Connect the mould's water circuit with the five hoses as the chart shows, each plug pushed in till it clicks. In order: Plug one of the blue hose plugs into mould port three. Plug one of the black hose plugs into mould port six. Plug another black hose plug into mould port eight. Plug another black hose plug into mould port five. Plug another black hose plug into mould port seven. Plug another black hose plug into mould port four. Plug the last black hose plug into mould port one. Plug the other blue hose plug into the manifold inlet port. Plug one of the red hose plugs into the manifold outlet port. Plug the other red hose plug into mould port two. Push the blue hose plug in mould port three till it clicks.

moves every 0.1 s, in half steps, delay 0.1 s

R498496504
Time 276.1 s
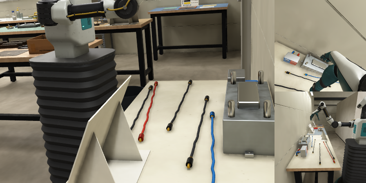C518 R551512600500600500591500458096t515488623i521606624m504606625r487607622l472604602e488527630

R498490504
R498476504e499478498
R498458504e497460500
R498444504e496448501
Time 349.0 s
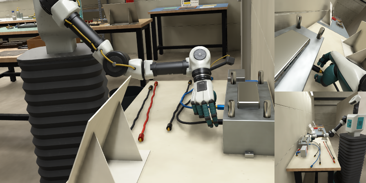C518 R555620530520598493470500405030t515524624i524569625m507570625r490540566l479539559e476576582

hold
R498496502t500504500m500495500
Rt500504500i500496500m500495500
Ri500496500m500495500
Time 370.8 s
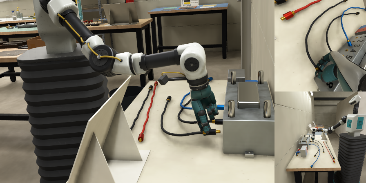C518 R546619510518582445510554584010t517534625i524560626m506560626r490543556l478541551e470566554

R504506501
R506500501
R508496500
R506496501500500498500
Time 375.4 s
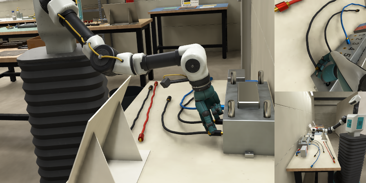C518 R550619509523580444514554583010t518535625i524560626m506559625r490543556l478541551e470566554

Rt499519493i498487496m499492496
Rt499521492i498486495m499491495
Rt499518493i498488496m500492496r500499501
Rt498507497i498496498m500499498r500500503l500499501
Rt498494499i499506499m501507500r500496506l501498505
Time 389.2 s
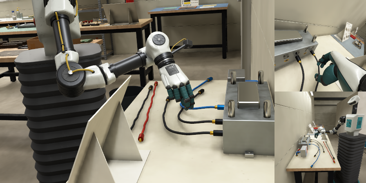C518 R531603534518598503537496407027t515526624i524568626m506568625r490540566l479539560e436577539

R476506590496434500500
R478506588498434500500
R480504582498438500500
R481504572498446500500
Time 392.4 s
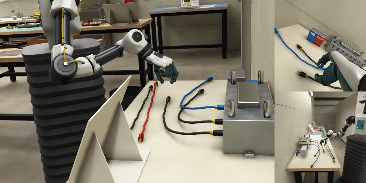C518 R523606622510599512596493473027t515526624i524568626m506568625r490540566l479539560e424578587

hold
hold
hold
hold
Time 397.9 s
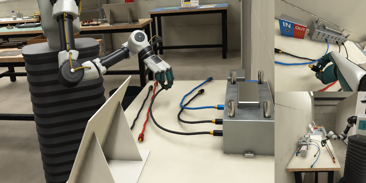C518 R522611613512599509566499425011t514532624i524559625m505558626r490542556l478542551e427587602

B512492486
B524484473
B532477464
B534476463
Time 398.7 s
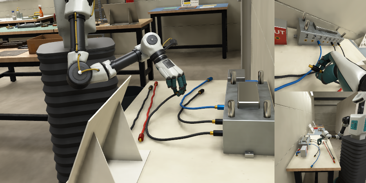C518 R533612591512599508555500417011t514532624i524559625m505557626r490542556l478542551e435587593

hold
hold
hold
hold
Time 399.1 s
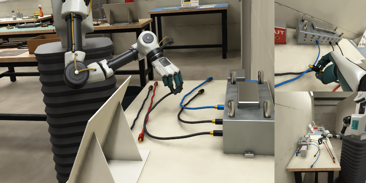C518 R530610592513599508555499417011t514532624i524559625m505557626r490542556l478542551e435587593

hold
hold
hold
hold
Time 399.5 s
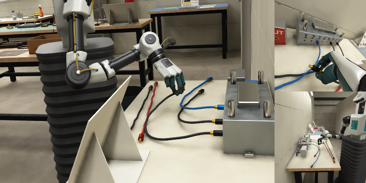C518 R531611592513599508555499417011t514532624i524559625m505557626r490542556l478542551e435587594

hold
hold
R506498475500512500500
R510498449500524502500
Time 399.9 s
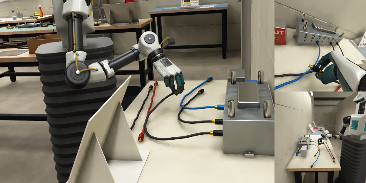C518 R531611592513599508555499417011t514532624i524559625m505557626r490542556l478542551e435587593

R516496423498536502500
R519498408498544502500
R521498396498548502500
R520496394500550502500
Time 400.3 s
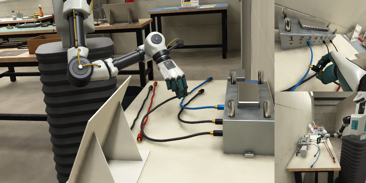C518 R534611575513599504532500405011t514532624i524559625m505557626r490542556l478542551e443578581

R522498394500550502500
R525500398498550502500
R528502412498544502500
R529506430498538502500
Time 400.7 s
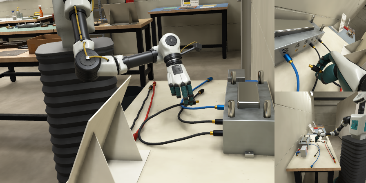C518 R539612554513599500498500400011t515532624i524559625m505557626r490542556l478542551e454573577

R531512452498530500500
R532516474498522500500
R533516488498516500500
R528514496498512500500
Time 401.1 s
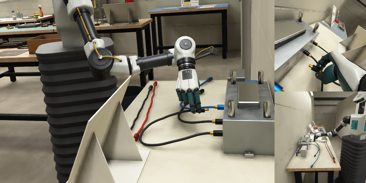C518 R545614544512599498479500402011t515532624i524559625m505557626r490542556l478542551e466575585

R516508499
R506502502
hold
hold
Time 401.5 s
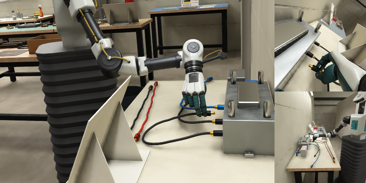C518 R548617544511599497475500403011t515532624i524559625m505557626r490542556l478542551e470576588

hold
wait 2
R496494500
hold
hold
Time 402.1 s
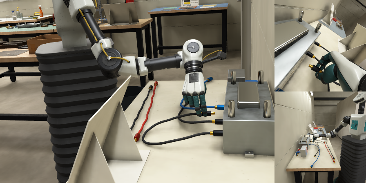C518 R548616544512599496475499403011t515532624i524559625m505557626r490542556l478542551e469576587

hold
R516504497502504502500
R530512494502508504500
R534512494502508504500
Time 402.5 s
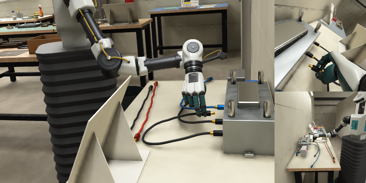C518 R550617543511599497473500404011t515532624i524559625m505557626r490542556l478542551e474575590

R528506496
R518500497
R512496499
R508496499
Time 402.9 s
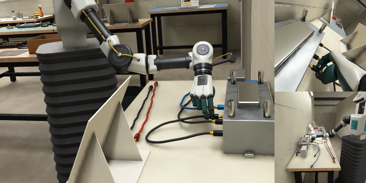C518 R555619542509600498471500404011t515532624i524559625m505557626r490542556l478542551e481573594

R510494499
R510496499
R508494501
R504496502
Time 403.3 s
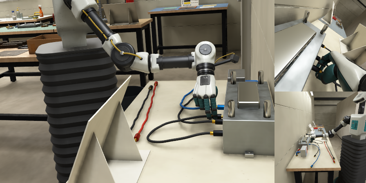C518 R557619541509600498470500404011t514532624i524559625m505557626r490542556l478542551e484572595

hold
R502496502
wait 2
R506496502
R510496501
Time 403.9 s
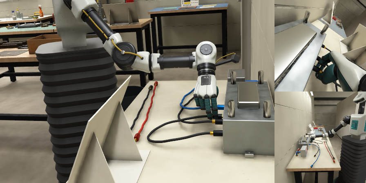C518 R557619541509600497470500405011t514532624i524559625m505557626r490542556l478542551e484572595

R516494503500498500500
R520494503
R520494503
R522494504500498500500
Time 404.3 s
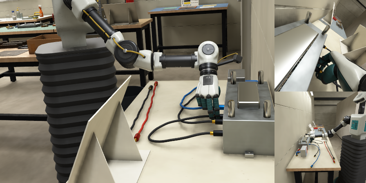C518 R559619541508600498471500404011t513532624i524559625m505557626r490542556l478542551e486571596

R522494504
R524494504
R526494504
R526494504
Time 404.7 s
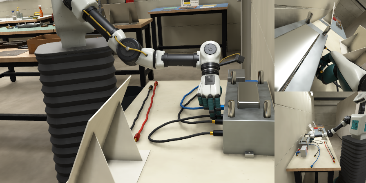C518 R560619540507600498471500404011t512533624i524560625m505557626r490542556l478542551e490569598

R520494505
hold
R512492505
R506494504500498494500
R500494502
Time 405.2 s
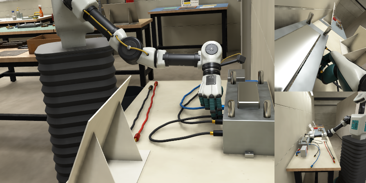C518 R561619540507600498471500404011t512533624i524560626m505558626r490542556l478542551e490569598

R496494500500500496500
R496496500
hold
hold
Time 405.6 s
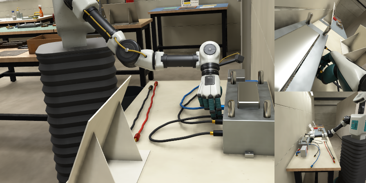C518 R560619540509600497471500404011t513533624i524560625m505558626r490542556l478542551e488570597

Ri497486495m500488493r499501500
Rt504517494i498491497m500493495r500500501l500499501
Rt503504498i499501499m501503498r500499504l501498505
Rt502494500i500507500m501510500r500499506l500499506
Rt502493500i500508500m501510500r500499505l501498507
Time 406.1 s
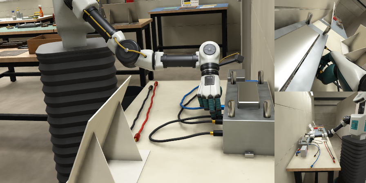C518 R560619540509600498471500404015t514531624i524562625m506561624r490541560l478540555e487570597

Rt502493501i500507500m500509501
Rt501497500i500503500m500503500r500500502
Rm500503501r500500502l500500501
R496494502t500501500i500499500r500500502
R492478503r500500502
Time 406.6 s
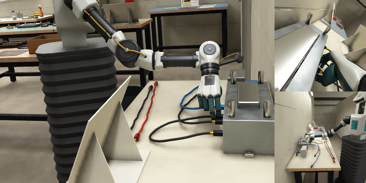C518 R560619540509600497470500404027t515525624i524569625m506567625r490541564l479539559e487570596

R484460505
R469440508m500499500r500499501
R455430515500498500500
R450434526500482502500
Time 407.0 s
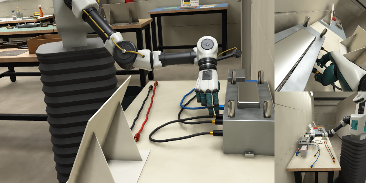C518 R558613541509600497471500404027t515526624i524568625m506569626r490541566l478539559e483571593

R455450539500464506500
R467470548501448508500
R482484551499440510500
R492496553499436510500
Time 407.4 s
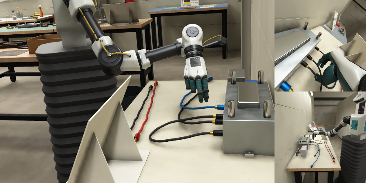C518 R549603549506600499496499400027t515526624i524568625m506568626r490540566l478539559e466573582

R496498550497436508500
R498500550497436508500
R497500548497436508500
R498500550494436506500
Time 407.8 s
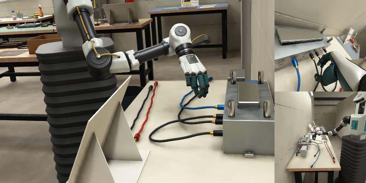C518 R548603557501600498535497406027t515526624i524568625m506568626r490540566l478539559e459573579

R498502550494436504500
R498502550494438504500
R500502550492438505500
R500502550492436503500
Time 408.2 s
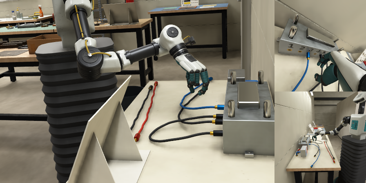C518 R547604568498600493575496434027t515526624i524568625m506568626r490540566l478539559e450571573

R500504550492436503500
R497502546492440503500
R497502544492444501500
R499500540494450498500
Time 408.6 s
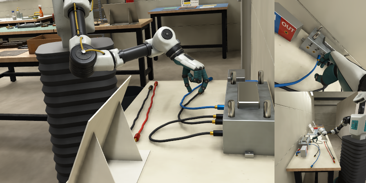C518 R547605577501599486596495472027t515526624i524568625m506568626r490540566l478539559e445566568

R499502536496456498500
R500500528496466500500
R500500522496472500500
R501498520498478498500
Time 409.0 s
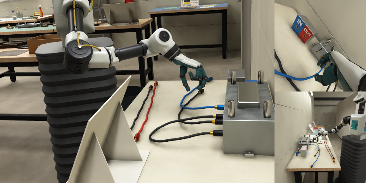C518 R547605582505598483600494498027t515526624i524568625m506568626r490540566l478539559e443563566

R499500516498482498500
hold
R500498506
hold
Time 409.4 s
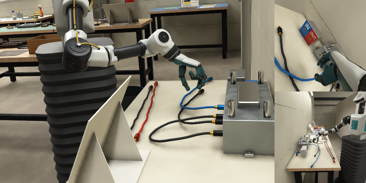C518 R547606585508598483599494510027t515526624i524568625m506568626r490540566l478539559e442561565

hold
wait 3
R502498502
hold
hold
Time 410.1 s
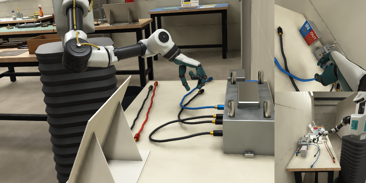C518 R547606585508598483599493510027t515526624i524568625m506568626r490540566l478539559e443562565

hold
B498499497
B490496489
B480493478
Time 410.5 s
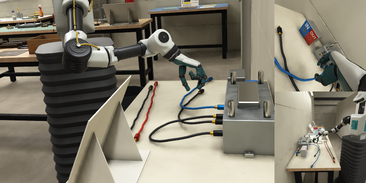C518 R545606583507598483599494509027t515526624i524568625m506568626r490540566l478539559e440562564

B470489468
B462487459
B457485454
B455485452
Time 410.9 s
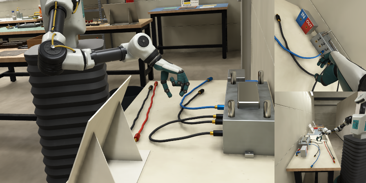C518 R519606563506598482600494498027t515526624i524568625m506568626r490540566l478539559e413560555

B456486453
R505498505 B461487458
B468489465
B478492475
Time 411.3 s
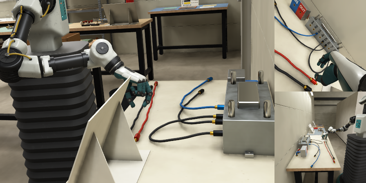C518 R488605545504598481599493485027t515526624i524568625m506568626r490540566l478539559e383562552

B488496487
hold
hold
hold
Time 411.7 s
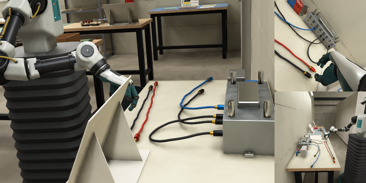C518 R483606542503598481598494483027t515526624i524568625m506568626r490540566l478539559e377563552

hold
hold
hold
hold
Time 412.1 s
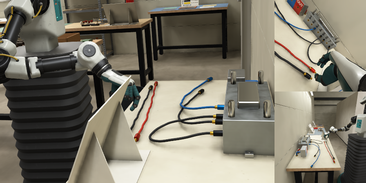C518 R483606542503598481598493483027t515526624i524568625m506568626r490540566l478539559e377562551

hold
hold
hold
R501502502
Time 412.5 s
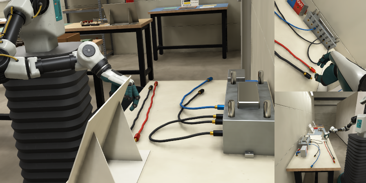C518 R483606542503598481598494483027t515526624i524568625m506568626r490540566l478539559e377562551

R498522501
R496546499
R494564500
R496572499
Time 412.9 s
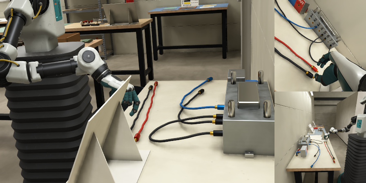C518 R482614542503598481598494483027t515526624i524568625m506568626r490540566l478539559e376569557

R496568501
R498556501500498500500
R501540502
R501530502
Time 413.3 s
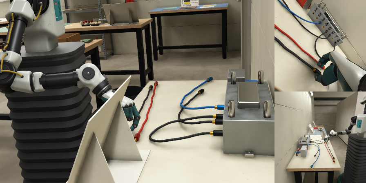C518 R481626541503598482598494484027t515526624i524568625m506568626r490540566l478539559e377577565

R501520502
R501514502
hold
R501500502
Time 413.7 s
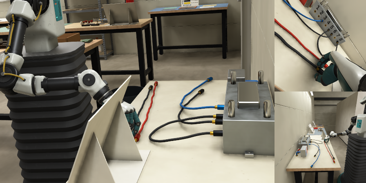C518 R481629541503598481598494484027t515526624i524568625m506568625r490540566l478539559e377579568

hold
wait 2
R502500499t500504500i500496500m500495500
hold
Rt500504500i500496500m500494500
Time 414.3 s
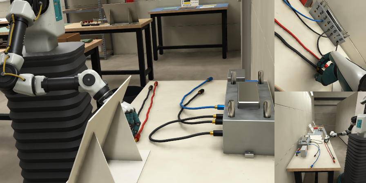C518 R481629541503598482598494484022t515528624i524565625m506564626r490540566l478539559e377579567

Rt500505500i500495500m500494500
R503500501m500494500
Rt500505500i500495500m500494500
Rt500500499i500495500m500500499
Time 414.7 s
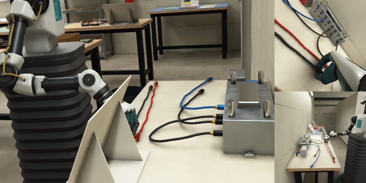C518 R482629541503598482598494484015t515529625i524560625m506559626r490540566l478539559e378579568

Ri500495500
Ri500495500
R501496502t501507499i499498499m500495499
R501482508t502517496i499495497m500491497r500501498l500501498
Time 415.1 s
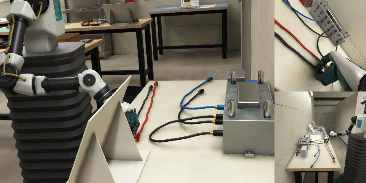C518 R482629541503598482598494484014t515529624i524556626m506560625r490540566l478539559e378579568

R503462514500498500500t503525492i498491496m499488495r500500497l501500497
R506446528499490503500t502525491i498489495m499488494r500500497l501501497
R507446538500480506500m499487494r500500497l501501498
R509456542500476506500t502524491r500500497l501500498
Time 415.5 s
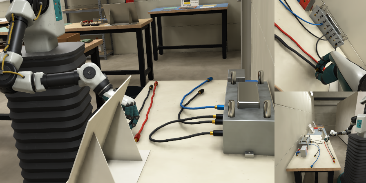C518 R482622544503598481599495488011t515531624i524556625m506559625r490540563l479540556e377577565

R509468537500476506500r500500497l500500498
R507480531500480506500r500500497l500500498
R504484524500484506500
R504490516501490504500t502525491r500501497l500501498
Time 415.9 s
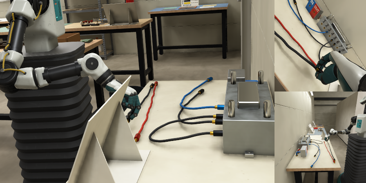C518 R483617551501598482600500504011t515531624i524556625m507559625r490540559l479540554e379576563

hold
hold
Rr499501499l500501499
R501496502
B502497502
